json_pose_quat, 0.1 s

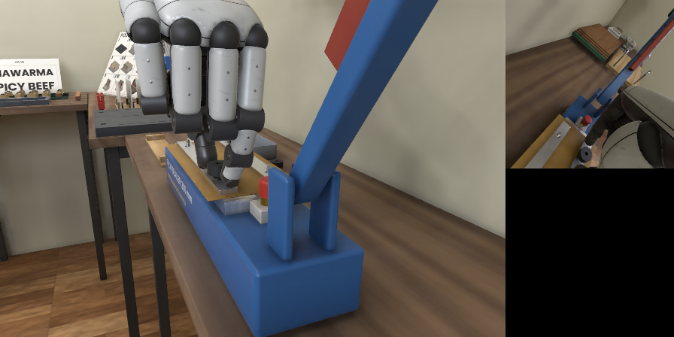R 518 -165 101, -1 0 -100, 12 -99 0, 18, tips 21 39 176, 21 95 178, 9 61 103, -14 57 94, -31 55 85. Base. Camera 411 -507 205, 37 88 -31, 92 -39 0
{"arm": {"position": [0.518, -0.165, 0.101], "rotation": [0.001, -0.998, -0.058, 0.005], "gripper": 0.018, "thumb": [0.021, 0.039, 0.176], "index": [0.021, 0.095, 0.178], "middle": [0.009, 0.061, 0.103], "ring": [-0.014, 0.057, 0.094], "little": [-0.031, 0.055, 0.085]}, "base": [0.000, 0.000, 0.000]}

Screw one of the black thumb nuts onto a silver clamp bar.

{"arm": {"position": [0.516, -0.165, 0.103], "rotation": [-0.001, -0.968, -0.252, 0.002], "index": [0.021, 0.094, 0.178], "middle": [0.009, 0.062, 0.106], "little": [-0.030, 0.055, 0.085]}}
